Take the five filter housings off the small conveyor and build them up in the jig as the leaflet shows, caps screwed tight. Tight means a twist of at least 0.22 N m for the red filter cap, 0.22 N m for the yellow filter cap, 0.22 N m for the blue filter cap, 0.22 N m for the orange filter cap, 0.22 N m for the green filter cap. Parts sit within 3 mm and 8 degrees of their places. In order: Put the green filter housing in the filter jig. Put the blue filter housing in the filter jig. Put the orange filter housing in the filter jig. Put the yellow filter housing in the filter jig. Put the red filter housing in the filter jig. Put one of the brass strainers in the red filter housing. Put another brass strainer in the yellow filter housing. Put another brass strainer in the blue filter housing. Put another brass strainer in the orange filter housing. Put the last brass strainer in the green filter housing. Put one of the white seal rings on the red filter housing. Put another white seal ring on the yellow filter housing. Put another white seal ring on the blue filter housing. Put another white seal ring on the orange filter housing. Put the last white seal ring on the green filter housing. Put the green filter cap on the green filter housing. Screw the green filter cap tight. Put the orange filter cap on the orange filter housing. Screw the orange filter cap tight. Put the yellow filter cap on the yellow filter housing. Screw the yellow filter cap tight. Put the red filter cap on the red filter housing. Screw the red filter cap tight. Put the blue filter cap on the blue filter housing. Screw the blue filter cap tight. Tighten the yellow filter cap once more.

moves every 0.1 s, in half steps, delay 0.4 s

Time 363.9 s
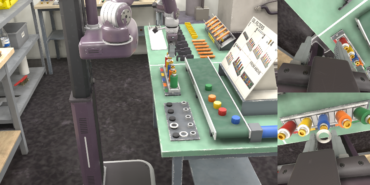C529 R535670662500600499504499400036e513555634 L527645731500600500568500427057e501528707

R498514498
hold
hold
R498500498500500500517
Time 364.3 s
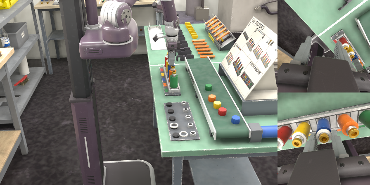C529 R535680662500600500504500400036e514562636 L527645731500600500568500427057e501528707

hold
hold
hold
R498494498
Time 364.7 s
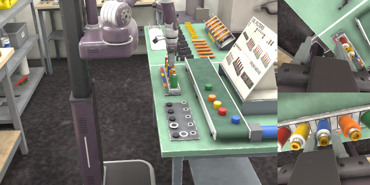C529 R535681662501600500504500400036e515562636 L527645731500600500568500427057e501528707

R498472498
R499450496
R496434481500498500500
R495434461500496502500
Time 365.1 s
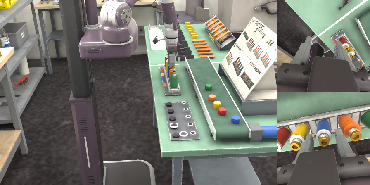C529 R535681662500600500504500400053e515562636 L527645731500600500568500427057e501528707

R496456429500494502500
R494482396500492500500
R493498374500492500500
R492504366500494500500
